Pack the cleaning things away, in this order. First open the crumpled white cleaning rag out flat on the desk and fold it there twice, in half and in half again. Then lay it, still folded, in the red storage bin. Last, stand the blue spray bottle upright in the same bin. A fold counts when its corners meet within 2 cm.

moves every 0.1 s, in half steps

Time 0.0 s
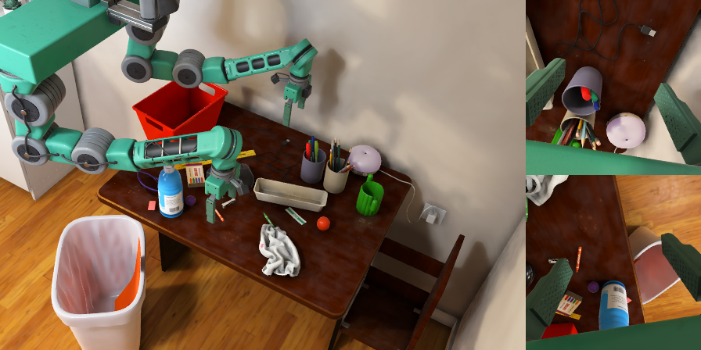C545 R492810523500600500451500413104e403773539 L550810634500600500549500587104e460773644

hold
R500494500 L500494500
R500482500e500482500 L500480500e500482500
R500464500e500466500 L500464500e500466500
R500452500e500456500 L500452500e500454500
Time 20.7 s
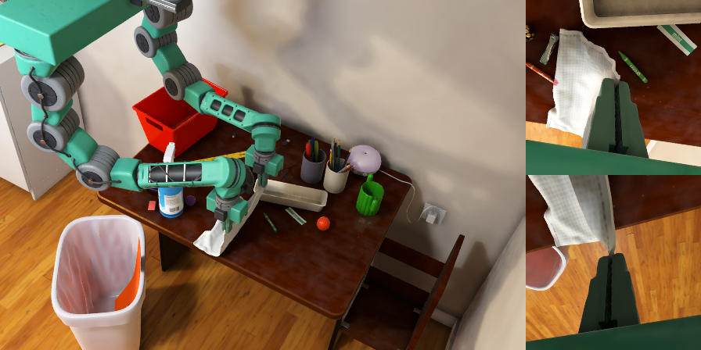C545 R498832516502600499587498452002e405787536 L525832563503600499587497451002e455778631

R554558471 L554560471
R555560470500500500500 L556562471502500501500
R555560470500500500500 L555560470502500501500
R555560470502500501500 L555558470
R554558471 L554556471499500502500
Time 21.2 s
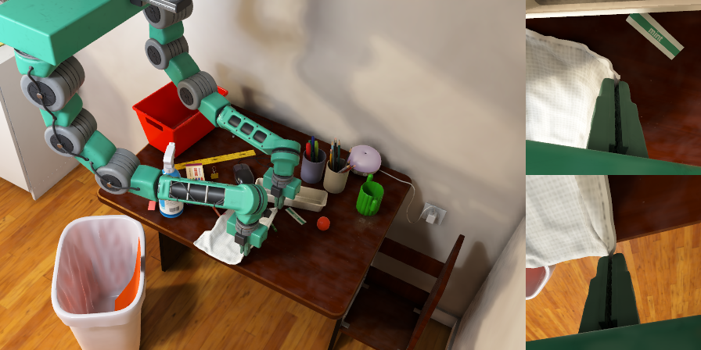C545 R511846509500600500588500452002e419785531 L538846556501600500587499451002e468778620

R551556471500500500500 L551556471
R548550472 L550550473
R546546475e559452481 L546546475e525494482
R544540476 L546540475e548474462
R543532478 L543534475
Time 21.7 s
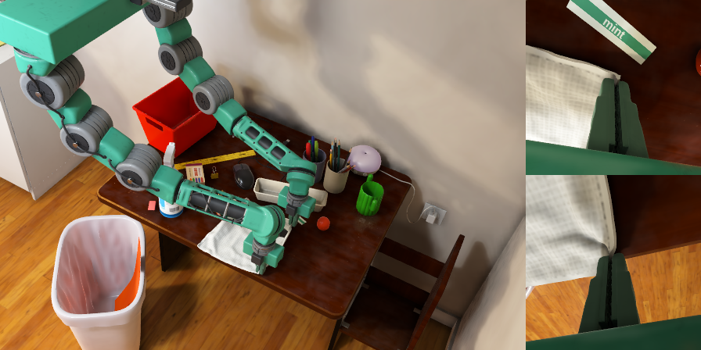C545 R525860501499600500588501452002e435774526 L552860549500600500587500451002e481773610

R536526480 L537524479
R528518484 L527520486
R515510491 L515512491
hold
L500500500
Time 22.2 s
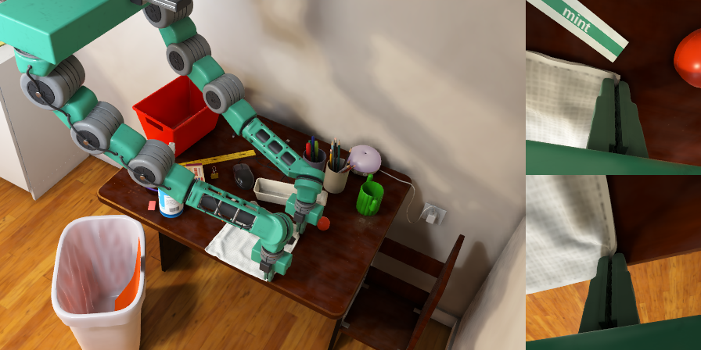C545 R530863498500600500588500452002e444767523 L557863546500600500587500451002e489767603

hold
hold
R503500500500500500518 L500498500500500500518
R500500500
hold
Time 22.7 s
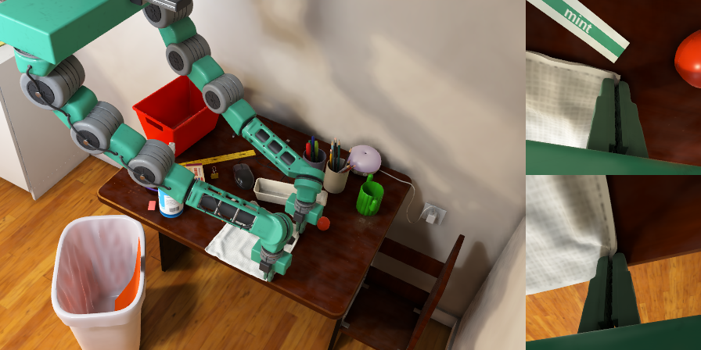C545 R530863498500600500588500452005e445767523 L557863546500600500587500451002e489767604

hold
hold
hold
hold
hold
R499500502 L499500502
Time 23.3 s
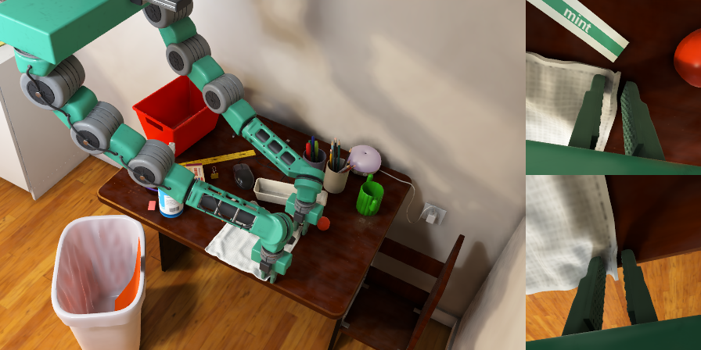C545 R530863498500600500588500452020e444767523 L557863546500600500587500451020e489767604

R499482502 L499480502
R497458500 L498458503
R487436500 L493438509
R473424502500502500503 L485426522500500500503
R456420504 L474420536
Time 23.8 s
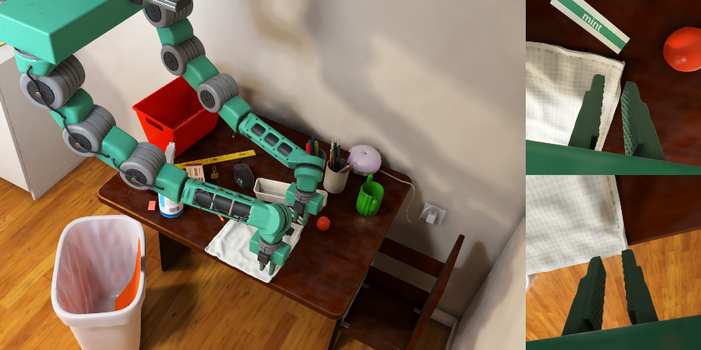C545 R528853498501600500588500452020e437772525 L556853547501600499587499451020e484770609

R448418504500500503504 L468418543502500501504
R443416504 L465416547
R445416502500500503503 L468416546502500501505
R449424503 L471422543
R456434504 L476434537
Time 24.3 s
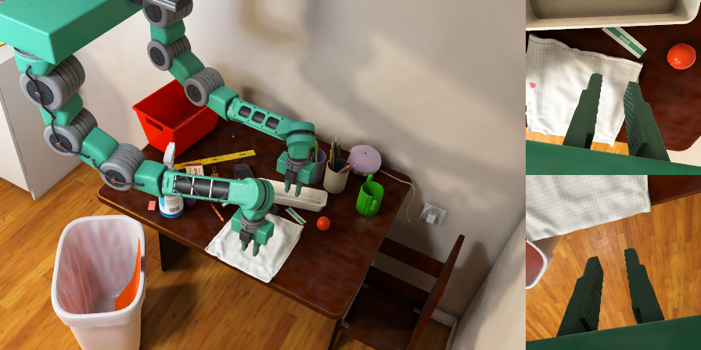C545 R514831499500600500587500451026e423776528 L547831559501600499587499451025e473772619

R466450504 L480450528
R479466501 L488466518
R490484500 L494484508
R497494500500500500500 L499496502
hold
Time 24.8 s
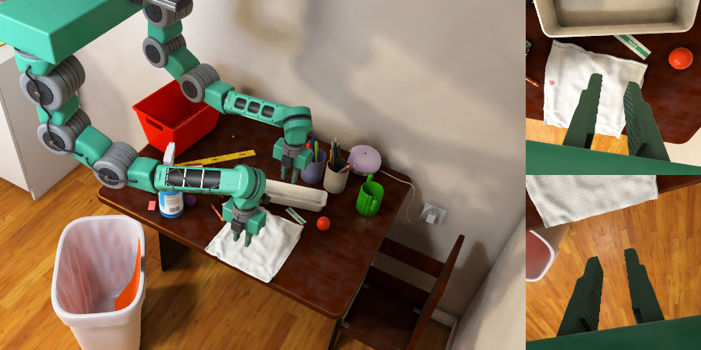C545 R508821500500600500587500451026e420776528 L544821564500600500587500451025e470771622

hold
L486516504500476500500
L474534507500448500500
L463546511502432501500
L464546510500428500500
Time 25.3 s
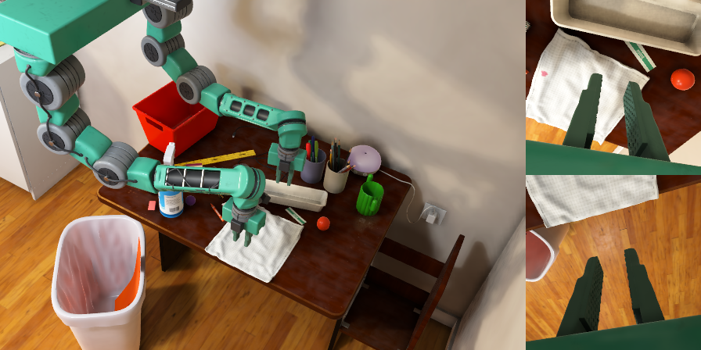C545 R508821500500600500587500451026e420776528 L540826565500600500597500474025e466775624

R501500498 L464546510500426500500
L463548511500426500497
L463548511500426500500
L461548510500424500500
L461548510500424500500
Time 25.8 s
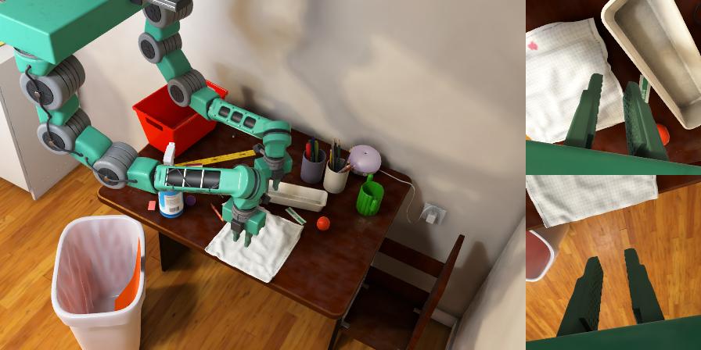C545 R508821500500600500587500451026e420776528 L529840568500600500588500547022e458783630

L464546510500428500500
L470540509500438500500
L477530507500450500500
L488516503500472500500
hold
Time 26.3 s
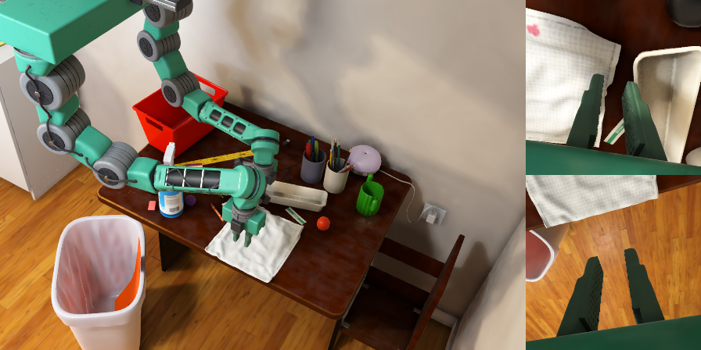C545 R508822500500600500587500451026e420776528 L522849570500600501555500583022e453787634

hold
hold
L490500497500530500500
L478500493500560500500
L473500489500572500500
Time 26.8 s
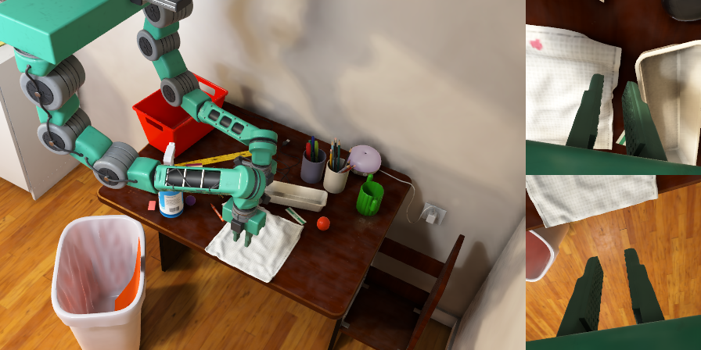C545 R508821500500600500587500451026e420776528 L521849570500600501566500575022e452787635

L473500489500572500500
L475498490499572502500
L475498490499572502500
L475502490500572500500
L476506491500572500500
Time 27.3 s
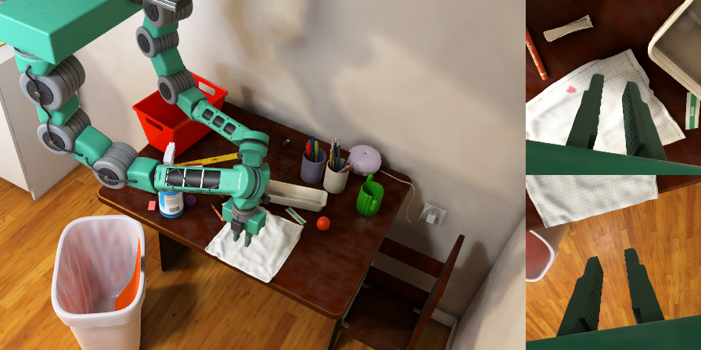C545 R508822500500600500587500451026e420776528 L513849567500600500599500511022e449786636

L478510493500572500500
L479516494500572500500
L482526493500570500500
L484534495499564502500
L490540497499542502500
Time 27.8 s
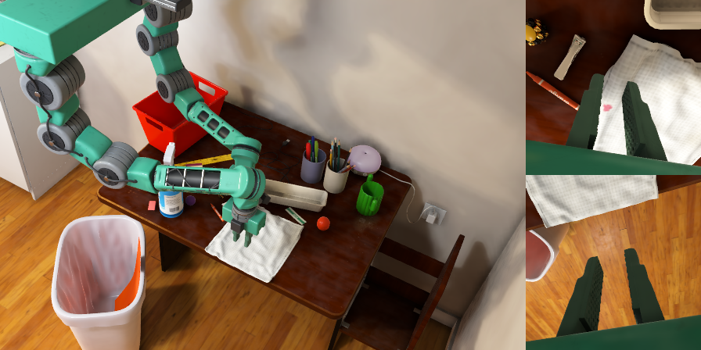C545 R508822500500600500587500451026e420776528 L508854565500600500586500449022e448786638

L494542498500520500500
L498540499
L500534500498500499492
L500522500
L499510502500500500478
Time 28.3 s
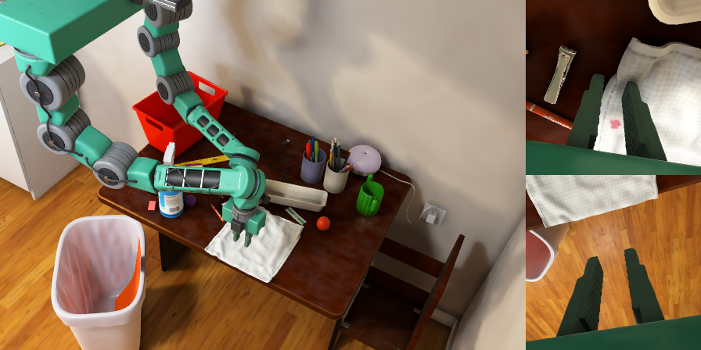C545 R508821500500600500587500451026e420776528 L508863565500600500582500442022e448788637

L499508502
L499510502
hold
L495508503
hold
